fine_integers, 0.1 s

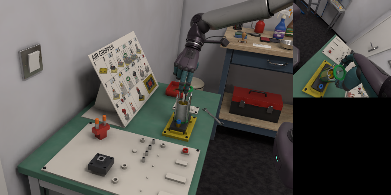R 492 -42 170, 10 0 -100, 0 100 0, 46, tips 15 15 124, 24 77 125, 6 75 125, -10 42 56, -22 41 52. Base. Camera 344 881 588, 27 -85 -46, -94 -33 6
49206,-4248,16989,-31,30418,6,4579,1518,1531,12421,2398,7681,12533,589,7539,12537,-1029,4196,5609,-2174,4129,5156,0,0,0

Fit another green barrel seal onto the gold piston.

49191,-4111,16745,-32,30416,-8,3104,1600,2566,12286,2284,7135,12512,590,6993,12425,-1049,4217,5567,-2104,4051,5247,1,-3,0
